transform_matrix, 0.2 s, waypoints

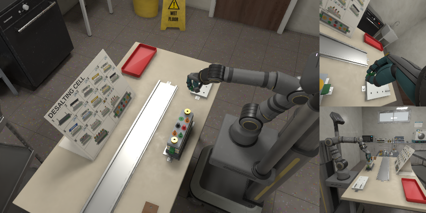R 355 7 159, 0 0 -100, 82 -57 1, 5, tips 13 31 104, 20 48 105, 5 49 105. Base. Camera 189 754 1033, 24 -54 -80, -92 -40 0
matrix: 0.573 0.819 0.005 0.355 0.819 -0.573 -0.004 0.007 -0.001 0.007 -1.000 0.159; gripper: 0.005; thumb: 0.013 0.031 0.104; index: 0.020 0.048 0.105; middle: 0.005 0.049 0.105
base: 0.000 0.000 0.000

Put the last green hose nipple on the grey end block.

matrix: 0.655 0.755 -0.002 0.354 0.755 -0.655 0.005 0.073 0.002 -0.005 -1.000 0.159; gripper: 0.000; thumb: 0.014 0.039 0.101; index: 0.019 0.044 0.104; middle: 0.005 0.045 0.103
